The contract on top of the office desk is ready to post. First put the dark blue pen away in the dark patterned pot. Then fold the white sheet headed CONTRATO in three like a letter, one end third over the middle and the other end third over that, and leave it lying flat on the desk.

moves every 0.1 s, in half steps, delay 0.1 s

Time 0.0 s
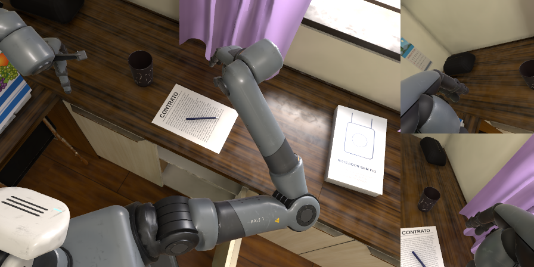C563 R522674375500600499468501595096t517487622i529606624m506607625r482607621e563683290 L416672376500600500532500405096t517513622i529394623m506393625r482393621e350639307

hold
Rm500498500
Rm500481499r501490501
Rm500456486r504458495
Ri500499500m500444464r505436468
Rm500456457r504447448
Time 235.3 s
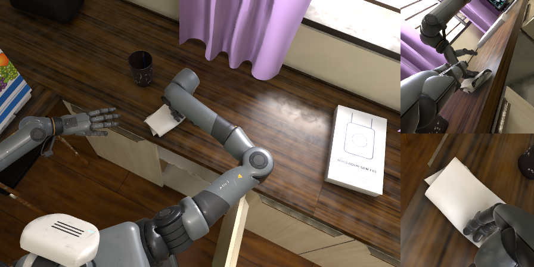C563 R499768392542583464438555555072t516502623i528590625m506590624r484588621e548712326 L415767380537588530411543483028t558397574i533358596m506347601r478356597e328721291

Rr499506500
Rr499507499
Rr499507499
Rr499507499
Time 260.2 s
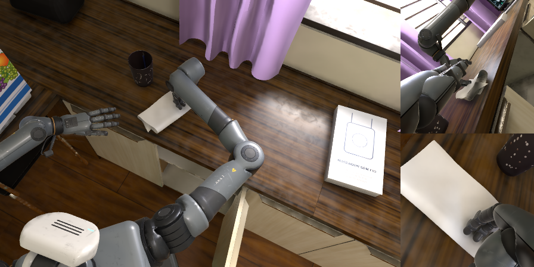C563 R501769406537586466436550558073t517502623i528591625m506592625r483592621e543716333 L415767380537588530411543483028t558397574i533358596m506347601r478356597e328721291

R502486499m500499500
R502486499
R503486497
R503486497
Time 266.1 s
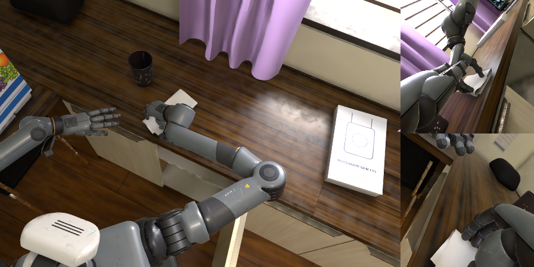C563 R468773393491599508426488566047t517515624i526579625m506579625r485574621e556709314 L415767380537588530411543483028t558397574i533358596m506347601r478356597e328721291

Rt500501500m500499500
Ri500499500
hold
Ri500499500m500499500
R498498501t500498500i500501500m500501500r500502500
R498492501497500499500t500493500i501507500m500507500r499510501
R497488503497500497500t500488500i501512500m500512500r499515500
R493488504496500495500t500488500i501511500m500512500r499515500
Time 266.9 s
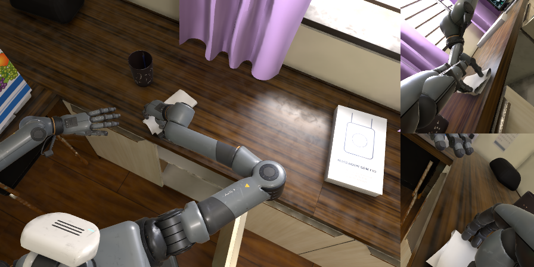C563 R468771393492599507425490566058t517510624i527584625m506584625r484581622e556709315 L415767380537588530411543483028t558397574i533358596m506347601r478356597e328721291

R493486504496500495500r499510499
R495484504496500495500
R497478503494500494500
R496472501492500490500r500501500
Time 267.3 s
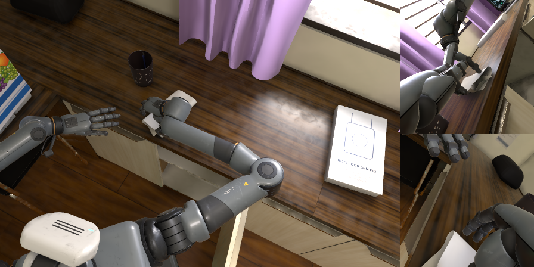C563 R467769394496600504425494566072t517503624i528591625m506592625r483591621e555710317 L415767380537588530411543483028t558397574i533358596m506347601r478356597e328721291

R498476501493500492500
R497490499497500497500
R500498500
hold
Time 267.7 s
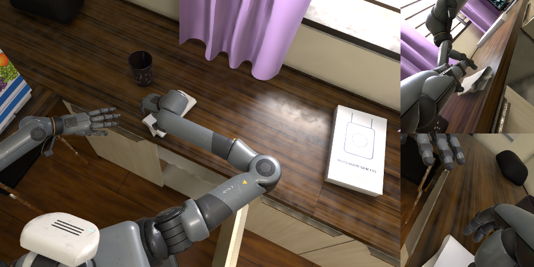C563 R467765394500600500425500566073t517502624i528591625m506592625r483591621e553710319 L415767380537588530411543483028t558397574i533358596m506347601r478356597e328721291

hold
hold
R509498495499496498500
R517498488496492495500
R518504485496490495500
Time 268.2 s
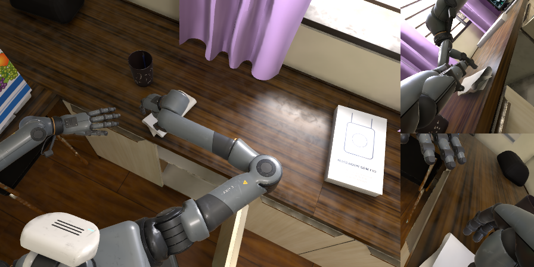C563 R469765392502600499423502564073t517502624i528591625m506592625r483591621e554708319 L415767380537588530411543483028t558397574i533358596m506347601r478356597e328721291

R514510487497492497500
R506514494
R500514500497498497500
R495512504
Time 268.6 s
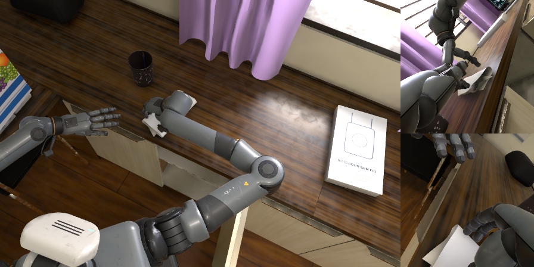C563 R471767391504600497421505561073t517502624i528591625m506592625r483591621e554708318 L415767380537588530411543483028t558397574i533358596m506347601r478356597e328721291

R491510505499500496500
R489510506498500494500
R486508509497500497500
R487508511496500495500
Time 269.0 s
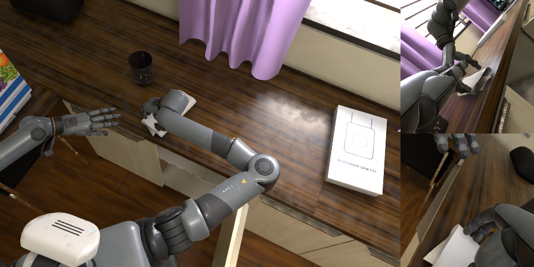C563 R468770392507600495421509560073t517502624i528591625m506592625r483591621e552713322 L415767380537588530411543483028t558397574i533358596m506347601r478356597e328721291

R487506511496500493500
R486506509493500492500
R486506509493500492500
R488508508495500491500
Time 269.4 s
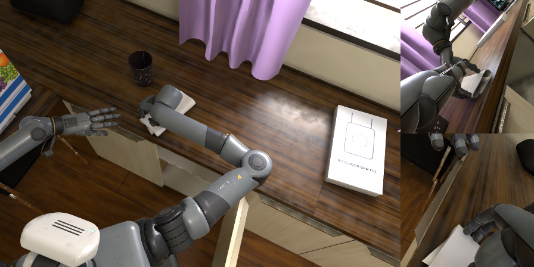C563 R466771394513599490421516560073t517502624i528591625m506592625r483591621e547718327 L415767380536588530411543483028t558397574i533358596m506347601r478356597e328721291

R489506506495500491500
R491506505492500490500
R493506504495500491500
R496504501496500495500
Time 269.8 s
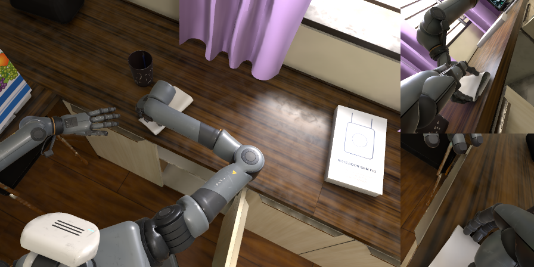C563 R464773396519597485423524559073t517502624i528591625m506592625r483591621e543721332 L415767380536588530411543483028t558397574i533358596m506347601r478356597e328721291

R500500500499500498500
R503496497503500503500
R504494494504500507500
R508494493505500509500
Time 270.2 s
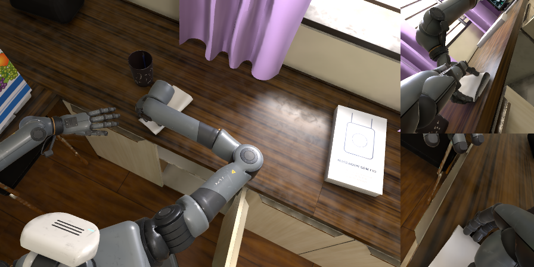C563 R464772395518597486422522559073t517502624i528591625m506592625r483591621e544720331 L415767380537588530411543483028t558397574i533358596m506347601r478356597e328721291

R511494494507500508500
R513494494507500508500
R514492491507500508500
R513492489505500509500
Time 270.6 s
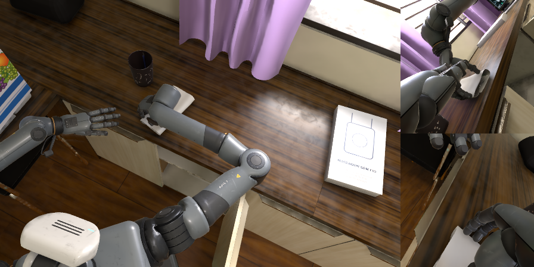C563 R467771394512599492421514560073t517502624i528591625m506592625r483591621e549717326 L415767380537588530411543483028t558397574i533358596m506347601r478356597e328721291

R512492492504500507500
R510492492
R510492492
R506488494497500499500
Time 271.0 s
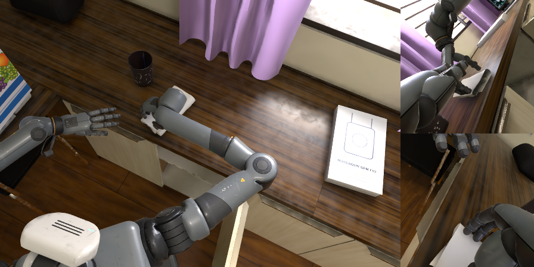C563 R469769392509599494421511560073t517502624i528591625m506592625r483591621e552713322 L415767380537588530411543483028t558397574i533358596m506347601r478356597e328721291

R505488496497500497500
R506486498497500497500
R504484499496500495500
R501480497496500493500
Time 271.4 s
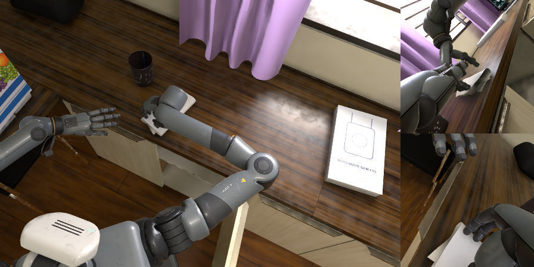C563 R470766391511599491421514560073t517502624i528591625m506592625r483591621e551711322 L415767380537588530411543483028t558397574i533358596m506347601r478356597e328721291

R501476497492500490500
R503470497491500486500
R505468496491500486500
R503478497493500492500
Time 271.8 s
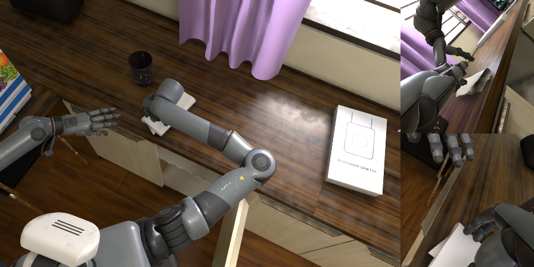C563 R471760390520597485423525559073t517502624i528591625m506592625r483591621e549711326 L415767380536588530411543483028t558397574i533358596m506347601r478356597e328721291

hold
hold
hold
R515510525507502508500
R527520548512502515500
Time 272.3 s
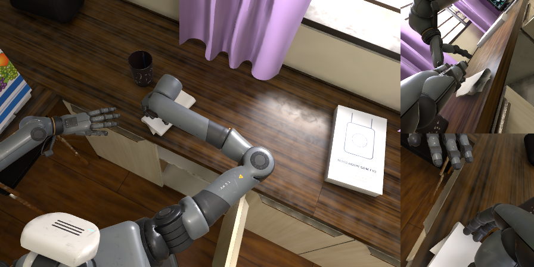C563 R471759390521596484423526558073t517502624i528591625m506592625r483591621e548711326 L415767380537588530411543483028t558397574i533358596m506347601r478356597e328721291

R530528551515502518500
R523532543515502518500
R517528530512502515500
R510524518508502512500
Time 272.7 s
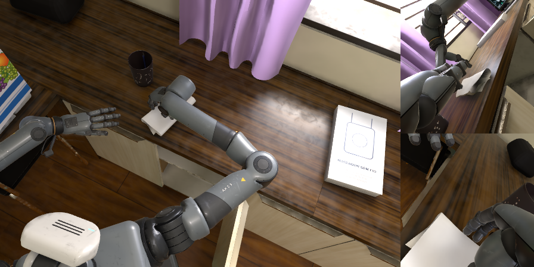C563 R477765401507600494422509562073t517502624i528591625m506592625r483591621e552712322 L415767380537588530411543483028t558397574i533358596m506347601r478356597e328721291

R505520509
R499516504502500499500
R495512504498500494500
R491508503493500492500
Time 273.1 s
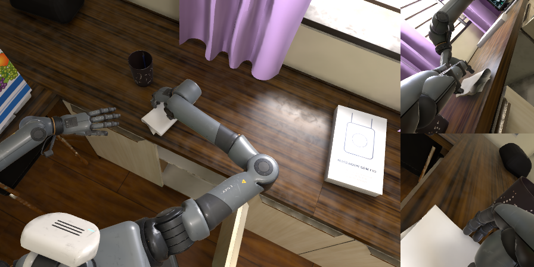C563 R478769403504600497422505562073t517502624i528591625m506592625r483591621e552714321 L415767380537588530411543483028t558397574i533358596m506347601r478356597e328721291

R489506506492500490500
R490506508492500490500
R490506508492500488500
R491506505491500486500
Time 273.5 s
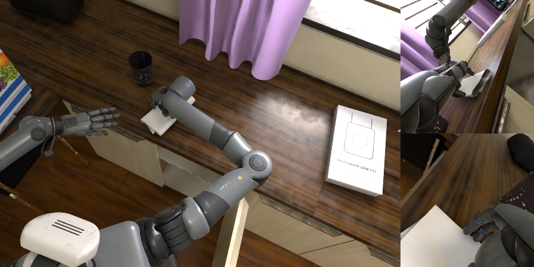C563 R476771405511599491423515562073t517502624i528591625m506592625r483591621e547718328 L415767380536588530411543483028t558397574i533358596m506347601r478356597e328721291

R491506505492500488500
R493506504492500488500
R496504501493500492500
R498500501i500501500
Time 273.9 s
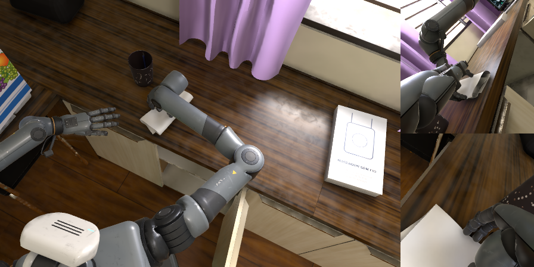C563 R474772405520597484424526560073t517502624i528590625m506592625r483591621e542720333 L415767380536588530411543483028t558397574i533358596m506347601r478356597e328721291

hold
hold
Ri500501500
Ri500501499
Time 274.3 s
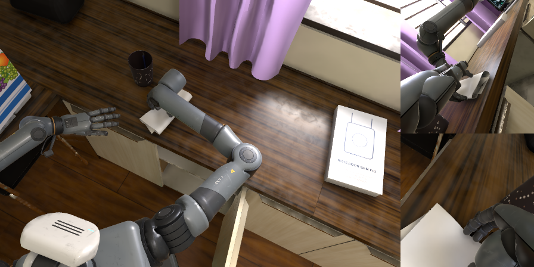C563 R474772406521596483425527560073t517502624i528591625m506592625r483591621e542720333 L415767380537588530411543483028t558397574i533358596m506347601r478356597e328721291

hold
Ri500501499
R501498497503500503500
R505496496507500508500i500501500
R507494496508500510500
R509494495508500510500i500500501
